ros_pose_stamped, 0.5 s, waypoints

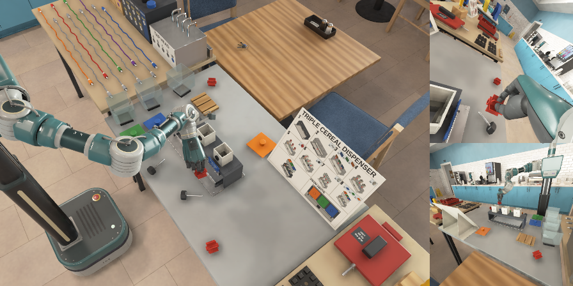R 521 -445 188, -5 -18 -98, -30 -93 19, 0, tips 15 39 124, 16 54 126, 6 43 69, -10 41 61, -22 41 55. Base. Camera 164 -1031 1320, 34 47 -82, 81 -59 0
pose: {position: {x: 0.5210, y: -0.4445, z: 0.1875}, orientation: {x: 0.983, y: -0.153, z: -0.012, w: 0.095}}
gripper: {position: 0.0000}
thumb: {thumb_x: 0.0152, thumb_y: 0.0391, thumb_z: 0.1242}
index: {index_x: 0.0165, index_y: 0.0535, index_z: 0.1256}
middle: {middle_x: 0.0064, middle_y: 0.0435, middle_z: 0.0686}
ring: {ring_x: -0.0103, ring_y: 0.0408, ring_z: 0.0607}
little: {little_x: -0.0216, little_y: 0.0405, little_z: 0.0553}
base: {forward: 0.0000, left: 0.0000, turn_left: 0.000}

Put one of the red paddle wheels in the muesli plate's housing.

pose: {position: {x: 0.6174, y: -0.3400, z: 0.2389}, orientation: {x: 0.996, y: -0.083, z: -0.008, w: 0.023}}
thumb: {thumb_x: 0.0150, thumb_y: 0.0432, thumb_z: 0.1233}
index: {index_x: 0.0172, index_y: 0.0488, index_z: 0.1241}
middle: {middle_x: 0.0064, middle_y: 0.0435, middle_z: 0.0691}
ring: {ring_x: -0.0100, ring_y: 0.0405, ring_z: 0.0608}
little: {little_x: -0.0213, little_y: 0.0405, little_z: 0.0553}
base: {forward: 0.0000, left: 0.0001, turn_left: 0.000}
